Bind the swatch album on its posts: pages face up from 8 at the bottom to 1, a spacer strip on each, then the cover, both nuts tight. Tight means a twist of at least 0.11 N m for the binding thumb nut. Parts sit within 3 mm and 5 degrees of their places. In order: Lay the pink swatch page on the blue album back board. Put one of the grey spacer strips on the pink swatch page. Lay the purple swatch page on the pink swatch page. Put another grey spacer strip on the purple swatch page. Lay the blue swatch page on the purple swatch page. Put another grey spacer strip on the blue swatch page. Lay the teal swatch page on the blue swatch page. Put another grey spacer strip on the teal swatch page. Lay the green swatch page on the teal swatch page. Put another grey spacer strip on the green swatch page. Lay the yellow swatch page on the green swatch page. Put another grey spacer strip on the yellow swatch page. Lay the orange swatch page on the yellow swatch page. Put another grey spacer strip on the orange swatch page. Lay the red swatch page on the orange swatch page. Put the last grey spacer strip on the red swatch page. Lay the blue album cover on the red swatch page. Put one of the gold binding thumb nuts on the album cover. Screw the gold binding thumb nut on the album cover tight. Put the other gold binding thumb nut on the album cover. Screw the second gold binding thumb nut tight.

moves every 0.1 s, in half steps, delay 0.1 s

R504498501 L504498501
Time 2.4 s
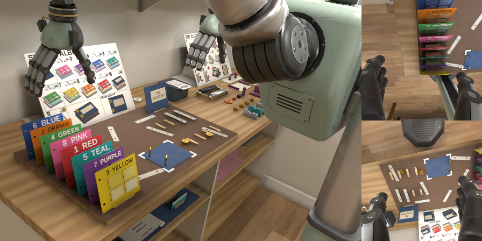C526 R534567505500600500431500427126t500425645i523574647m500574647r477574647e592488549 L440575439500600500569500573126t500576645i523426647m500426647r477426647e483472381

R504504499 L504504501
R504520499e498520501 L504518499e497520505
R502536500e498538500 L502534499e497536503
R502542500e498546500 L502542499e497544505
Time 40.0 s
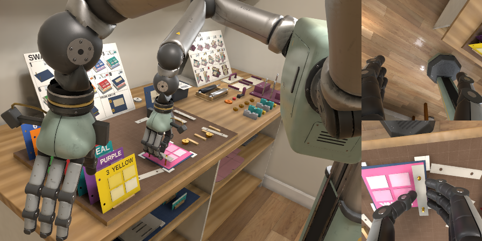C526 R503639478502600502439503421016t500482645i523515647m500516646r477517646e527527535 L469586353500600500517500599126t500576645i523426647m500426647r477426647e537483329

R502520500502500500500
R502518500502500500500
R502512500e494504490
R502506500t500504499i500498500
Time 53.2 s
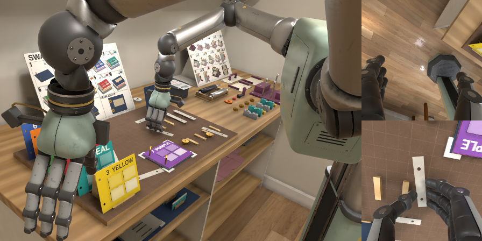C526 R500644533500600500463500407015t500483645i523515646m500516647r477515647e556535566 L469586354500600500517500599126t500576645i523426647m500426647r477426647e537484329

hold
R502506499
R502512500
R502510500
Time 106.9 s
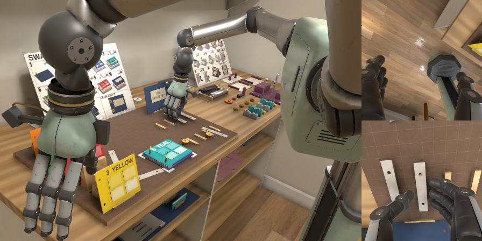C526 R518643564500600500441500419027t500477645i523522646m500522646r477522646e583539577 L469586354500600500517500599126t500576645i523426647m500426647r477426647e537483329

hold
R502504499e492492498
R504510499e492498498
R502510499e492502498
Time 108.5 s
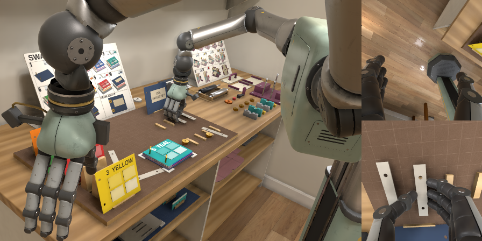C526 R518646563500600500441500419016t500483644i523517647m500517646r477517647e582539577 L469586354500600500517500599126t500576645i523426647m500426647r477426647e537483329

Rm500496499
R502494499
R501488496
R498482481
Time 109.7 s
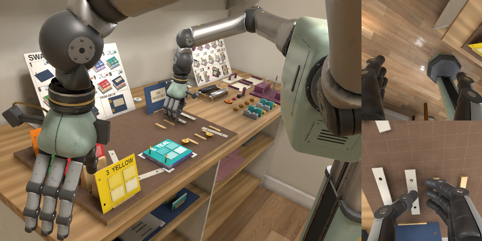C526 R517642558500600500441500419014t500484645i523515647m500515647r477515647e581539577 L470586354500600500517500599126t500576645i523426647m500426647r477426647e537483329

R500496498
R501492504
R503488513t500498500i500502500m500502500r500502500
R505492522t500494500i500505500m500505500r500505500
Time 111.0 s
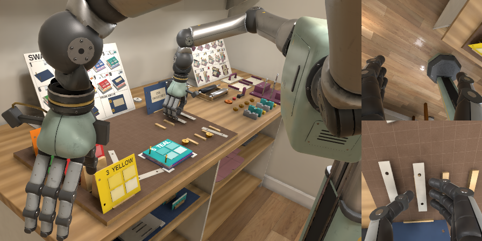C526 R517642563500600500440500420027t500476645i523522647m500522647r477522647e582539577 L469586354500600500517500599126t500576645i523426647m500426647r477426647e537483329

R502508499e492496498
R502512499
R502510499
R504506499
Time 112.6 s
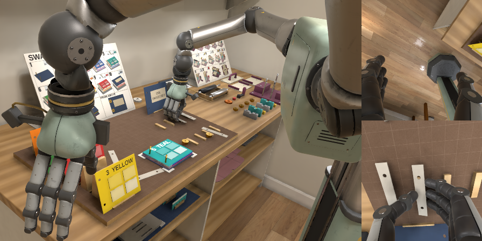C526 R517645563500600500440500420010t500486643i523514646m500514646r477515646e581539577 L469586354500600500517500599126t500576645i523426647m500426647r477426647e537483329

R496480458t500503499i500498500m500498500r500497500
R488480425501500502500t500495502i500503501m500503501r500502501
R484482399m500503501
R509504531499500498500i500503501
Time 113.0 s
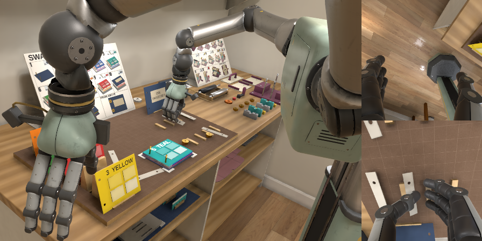C526 R515641550499600501440500420008t500487643i523513646m500513646r477514646e579538576 L470586354500600500517500599126t500576645i523426647m500426647r477426647e537483329

R517512580499500498500
R513506538
hold
hold
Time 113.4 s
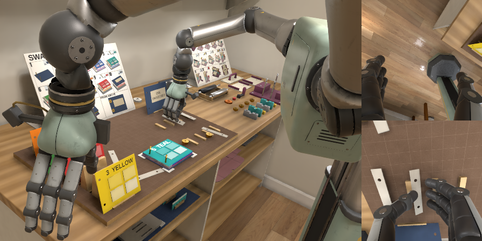C526 R517642557500600500440500420013t500484644i523515646m500515646r477515646e580539576 L470586354500600500517500599126t500576645i523426647m500426647r477426647e537483329

R500490498
R502480499
R502466500e504484501
R503458503
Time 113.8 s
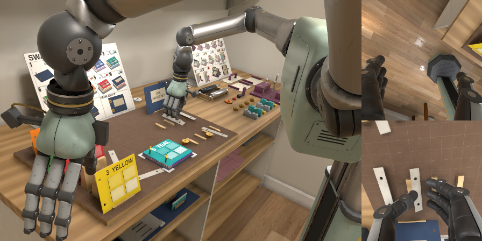C526 R517639557500600500440501420013t500484644i523515646m500515646r477515646e581539577 L469587354500600500517500599126t500576645i523426647m500426647r477426647e537483329

R502458500
R500466498
R500482498502500500500
hold
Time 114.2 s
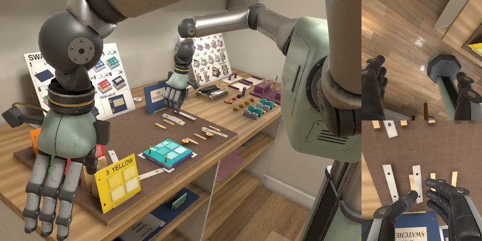C526 R517631557500600501440500420013t500484644i523515646m500515646r477515646e583536577 L469586354500600500517500599126t500576645i523426647m500426647r477426647e537483329

R502498500
hold
Rt500499501i500501500
Rt500491504i500512503m500509503r500513504
Rt500472506i500540505m500527505r500543504
Rt500459504i500566495m500539504r500568494
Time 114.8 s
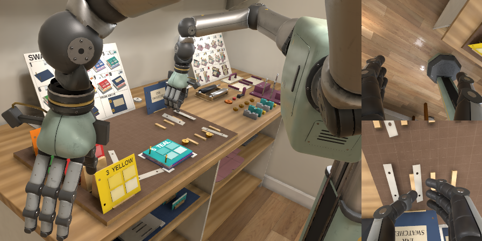C526 R517631558500600501440501420017t500482646i523518647m500517647r477518647e583536577 L469586354500600500517500599126t500576645i523426647m500426647r477426647e537483329

Rt500453499i500571482m500543500r500569482
Rt500464495i500550479m500536495r500541484
Rt500476494
Ri500510491m500511496r500511491
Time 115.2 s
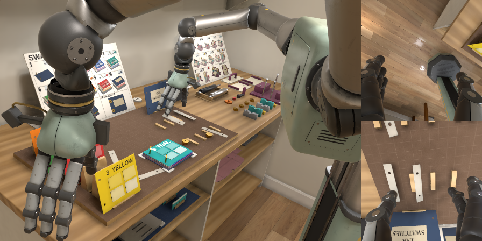C526 R517631558500600501440501420108t500437649i523592638m500563650r477590638e583536577 L469586354500600500517500599126t500576645i523426647m500426647r477426647e537483329

Rr500510493
Rt500496499r500506496
Ri500499500r500498502
Ri500496503r500487509
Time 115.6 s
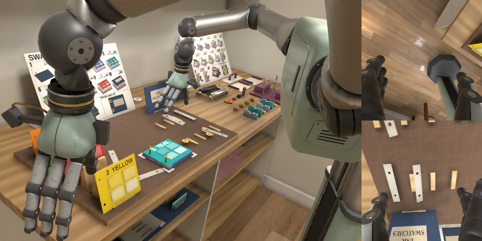C526 R517631558500600501440501420126t500426645i523599633m500574647r477602630e583536577 L469586354500600500517500599126t500576645i523426647m500426647r477426647e537483329

Ri500487509r500482512
Ri500481510r500480512
Ri500487507r500483509
hold
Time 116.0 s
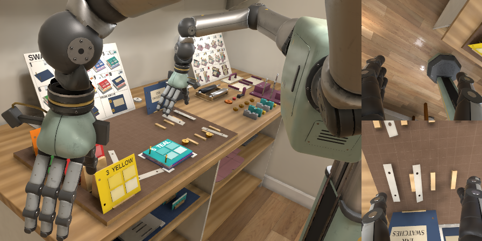C526 R517631558500600501440501420126t500424645i523584643m500574646r477585641e583536577 L469586354500600500517500599126t500576645i523426647m500426647r477426647e537483329

Ri500496501
hold
R502498499500498500500t500502500i500495501m500498500r500498500
R502498499500490500500t500506500i500494500m500494500r500494500
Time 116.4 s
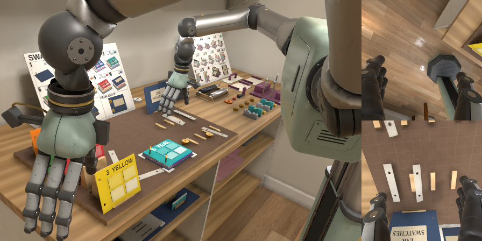C526 R517631558500600501440501420126t500424645i523575647m500574646r477574647e583536577 L469586354500600500517500599126t500576645i523426647m500426647r477426647e537483329

R500500500500476498500t500509500i500492500m500491500r500492500
R500502500503454495500t500510500i500490500m500490500r500490500
R500502498506436493500t500509500i500490500m500490500r500490500
R499502498506426491500t500508500i500489500m500490500r500489500e466488489
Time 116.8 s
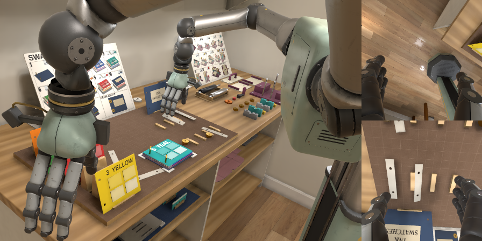C526 R516632558502600502457503410114t500433646i523565647m500564647r477565647e581536576 L469586354500600500517500599126t500576645i523426647m500426647r477426647e537483329

R499502498505422489500t500507499i500490499m500489500r500489499
R499502498503422488500t500506499i500490500m500489500r500489500
R500504498503422488500t500506499i500490500m500488500r500489500
R499504498503420486500t500507499i500489500m500488500r500489500e463486485
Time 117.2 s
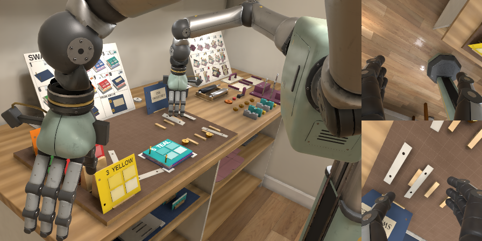C526 R516632558507599508514507401092t500441645i523553647m500552647r477552646e575534575 L469586354500600500517500599126t500576645i523426647m500426647r477426647e537483329

R499504498502420484500t500508500i500489500m500488500r500489500
R496502499500422484500t500509500i500489500m500488500r500488500
R498504500498422483500t500510500i500489500m500488500r500488500
R500504500498422481500t500510500i500488500m500488500r500488500
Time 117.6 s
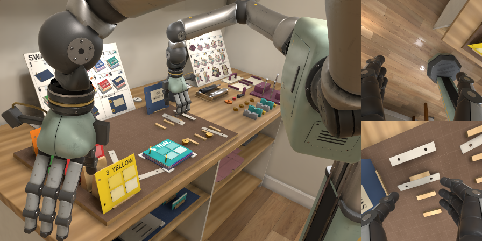C526 R515634558511598514569503427071t500449645i523540647m500538647r477539647e568531572 L469586354500600500517500599126t500576645i523426647m500426647r477426647e537483329

R500504500497424479500t500510500i500488500m500488500r500488500e462488480
R498502500495424478500t500510500i500488500m500488500r500488500
R496502499495422478500t500511500i500488500m500488500r500488500
R499504498496424476500t500512500i500488500m500494500r500490500
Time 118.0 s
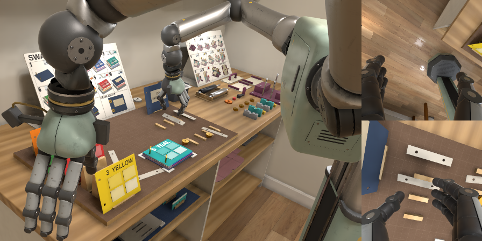C526 R515635558516597520597488478046t500460645i523526647m500524647r477525647e561529568 L469586354500600500517500599126t500576645i523426647m500426647r477426647e537483329

R500504498494422476500t500512500i500494500m500494500r500495500e465492477
R500504500492424473500t500512500i500495500r500496500
R498504500490428473500t500512500
R500508498490432473500t500504500
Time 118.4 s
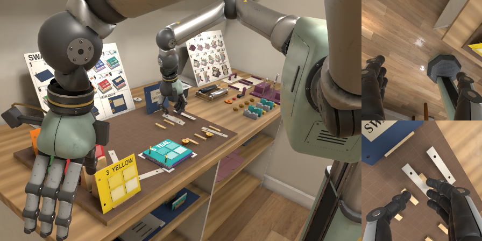C526 R514636558521594526589470535025t500472645i523517647m500516647r477516647e554528564 L469586354500600500517500599126t500576645i523426647m500426647r477426647e537483329

R502512500491438477500t500504499i500497499m500497499r500497499
R503518505496458484500t500502500i500499500m500500499r500499500e479502485
R506524508498476491500t500506500e483506487
R508522508499490496500t500505500i500501500m500501500r500501500
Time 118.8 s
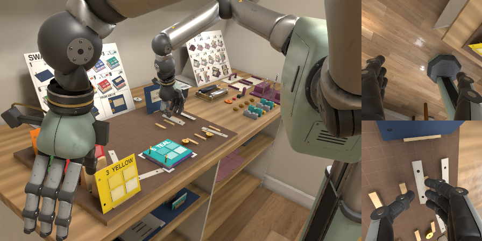C526 R514639559525592531559460570017t500479645i523514647m500513646r477514646e549528560 L469586354500600500517500599126t500576645i523426647m500426647r477426647e537483329

R507516506t500502499i500499499m500499500r500499499
R503508503t500502500i500501500m500500501r500501500
hold
Ri500501500
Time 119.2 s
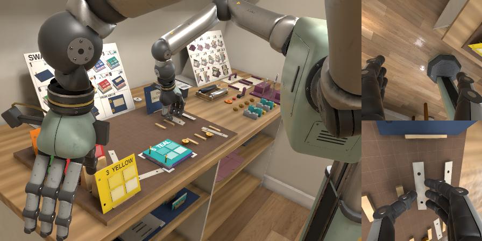C526 R515643560525591532555459573013t500483645i523514646m500514646r477513646e548530559 L469586354500600500517500599126t500576645i523426647m500426647r477426647e537483329

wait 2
R504504501
R505508503
R505510503
R503508503
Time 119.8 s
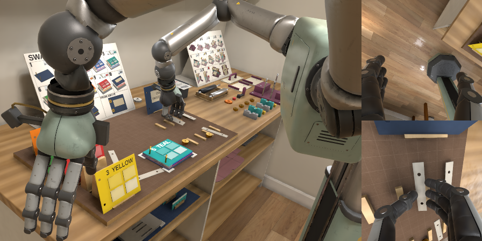C526 R515644560525591532555460573013t500484645i523515646m500514647r477515647e548530560 L469586354500600500517500599126t500576645i523426647m500426647r477426647e537483329

hold
R506504501
Rt500500501i500499500m500497500r500498500
R506504501500500500500t500503501i500496500m500495500r500495500
hold
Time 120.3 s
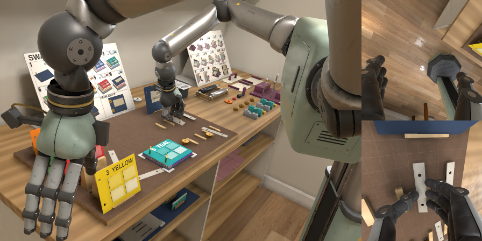C526 R515645560525592532555460573010t500486644i523514646m500514647r477514647e548531560 L469587353500600500517500599126t500576645i523426647m500426647r477426647e537483329

Rt500499500i500500501m500499499r500499500
Rt500503499i500498499m500497499r500498499
Rt500507497i500496498m500495498r500496498
Rt500511496i500494498m500492498r500494498
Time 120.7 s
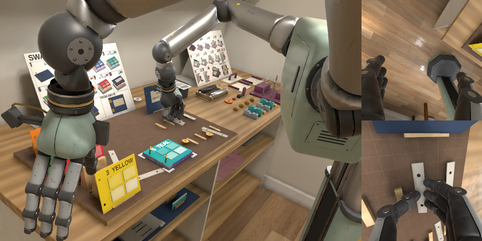C526 R515645561525592531555460573004t500489644i523511646m500510646r477510646e548531560 L469586354500600500517500599126t500576645i523426647m500426647r477426647e537483329

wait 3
Rt500509496m500494498r500496498
Rt500508497i500498499m500495498
Rt500507497r500497499
Rt500506497
R502500500i500499499m500496498
R502496500m500496499
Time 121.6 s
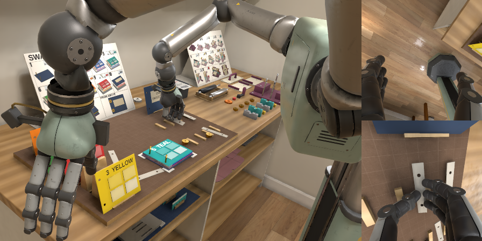C526 R515645560525592532555460573002t500489644i523509646m500509646r477510646e548531560 L469586354500600500517500599126t500576645i523426647m500426647r477426647e537483329

R500488500
R500480498t500507497i500498499m500495498
R500478498i500497499
R500482498t500507497
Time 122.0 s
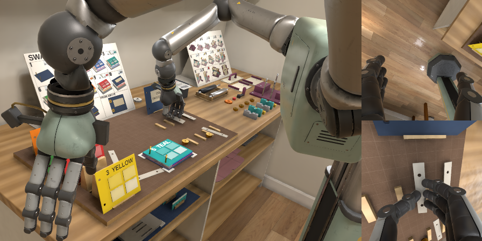C526 R515642560525592532555460573002t500490644i523509645m500510647r477510646e549530560 L469586354500600500517500599126t500576645i523426647m500426647r477426647e537483329

R502490499
hold
hold
R501496488501512504500
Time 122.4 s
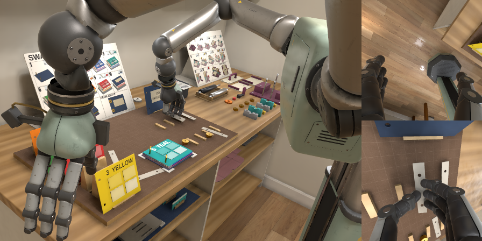C526 R515640560525592532555460573002t500490644i523507645m500510647r477510646e549528560 L469586354500600500517500599126t500576645i523426647m500426647r477426647e537483329

R499494471503528511500
R496492448507552520500
R493492428509572529500
R492490418511584532500
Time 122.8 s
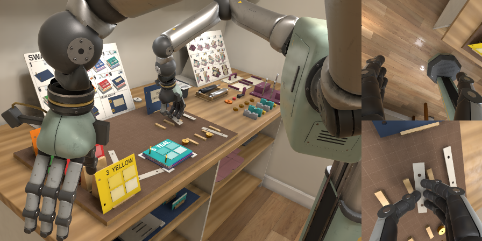C526 R514639552523593528578465552002t500490644i523507645m500510647r477510646e549529560 L469586354500600500517500599126t500576645i523426647m500426647r477426647e537483329

R488486415511590532500e480490483
R487488412509594531500t500506498i500501501e473482475
R487490412507594531500e478494480
R487490410505596528500e480502483
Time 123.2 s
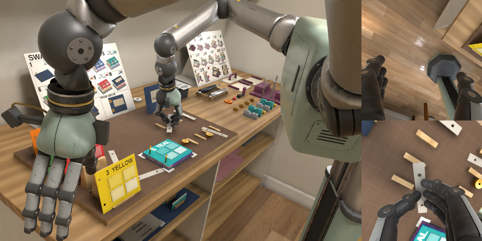C526 R511637533517596522598486487002t500490644i523508645m500510647r477510646e545528557 L469586354500600500517500599126t500576645i523426647m500426647r477426647e537483329

R490488415502594525500t500505498m500495499r500497499e477492476
R492488416502596523500t500504498i500501500m500496499r500498499e475494475
R493488414501596521500t500503498e477504478
R490490415499596520500t500502499m500497499e477508478
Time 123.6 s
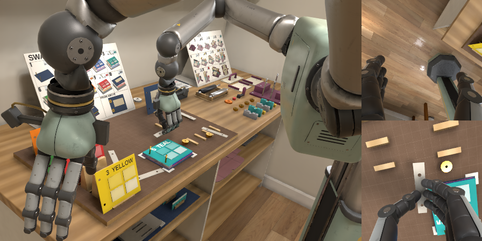C526 R508635513511598514565504424002t500490644i523508646m500510647r477510646e540527552 L469586354500600500517500599126t500576645i523426647m500426647r477426647e537483329

R488488415498596518500i500502500r500499499e474494471
R486486414496600517500i500501500e473494467
R487488419494596515500t500504498r500498499e476508471
R489490419493594513500t500505498i500499500m500496498e476514471
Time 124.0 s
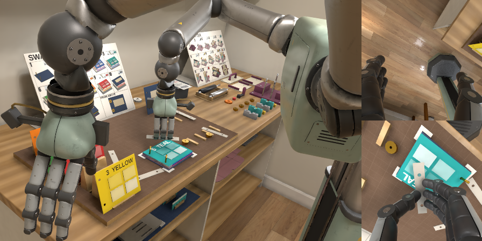C526 R505633493505600507497507400002t500489644i523510645m500510647r477510646e535526546 L469587353500600500517500599126t500576645i523426647m500426647r477426647e537483329

R493492428494584509500i500498500r500497499
R496498448494562507500t500506498m500495498
R497502468495540505500
R499504487498518501500
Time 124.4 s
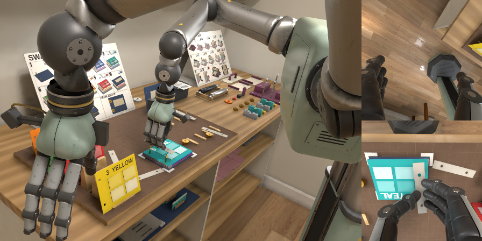C526 R503632479500600501445501416002t500490644i523508646m500510647r477510646e530530540 L469587353500600500517500599126t500576645i523426647m500426647r477426647e537483329

R502506499t500505498m500496498
Rt500504498i500501500r500498499
Rt500503499m500497499
Rt500502499r500499500
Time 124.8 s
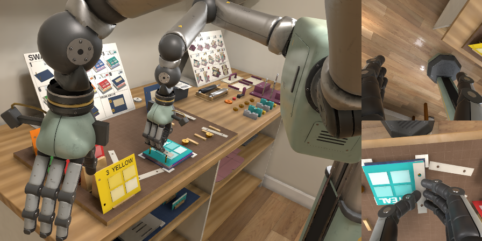C526 R503633478500600500441501419002t500490644i523508645m500510647r477510646e530531540 L469587353500600500517500599126t500576645i523426647m500426647r477426647e537483329

Ri500501501
hold
Ri500501500
hold
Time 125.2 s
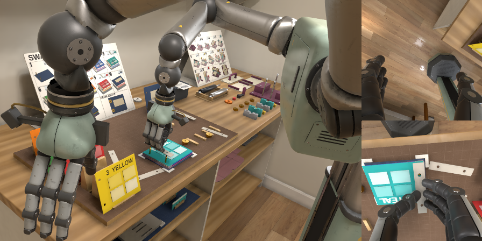C526 R503633478500600500441501419002t500490644i523509646m500510647r477510646e530531540 L469587353500600500517500599126t500576645i523426647m500426647r477426647e537483329

R501500502t500501499i500501500
Rm500498499
R503498503
Rt500503499i500499500m500497499
Rt500505498m500496498r500498499
R502502500t500506498i500498499r500497499
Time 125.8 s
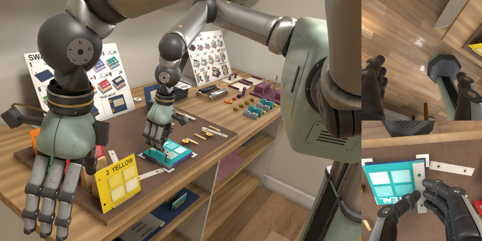C526 R503633479500600500441501419002t500489644i523510646m500510647r477510646e530531540 L469587353500600500517500599126t500576645i523426647m500426647r477426647e537483329

R502504500498500500500
R502506500t500505498
R501508502498500500500r500498499
R502508500i500499500
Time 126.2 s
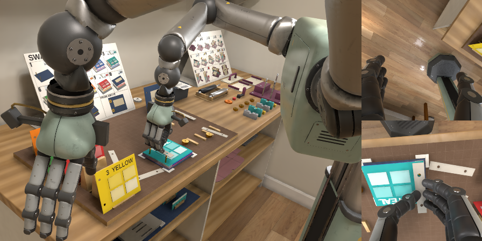C526 R503634479501600500441500419002t500489645i523510646m500509647r477509646e530532540 L469587353500600500517500599126t500576645i523426647m500426647r477426647e537483329

R502506500
hold
R502500500
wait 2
R501502502t500504498
